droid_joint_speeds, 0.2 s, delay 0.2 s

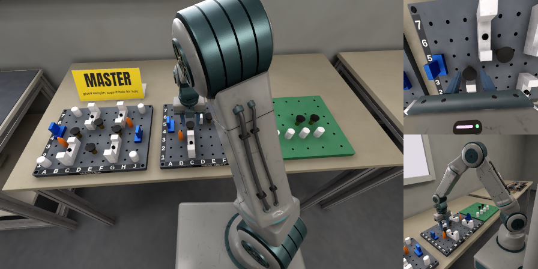R joints -45 25 -24 115 15 43 8, 466 186 71, 0 0 -100, 5 -100 0, 44. Torso joints 495. Base. Head -1 54. Camera -4 149 646, 58 -1 -81, -1 -100 0

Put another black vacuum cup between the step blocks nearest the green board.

[0.37, -0.24, -0.18, 0.15, -0.10, 0.07, -0.49, 0.55, -0.001, 0.000, 0.000, 0.00, 0.00, 0.00]
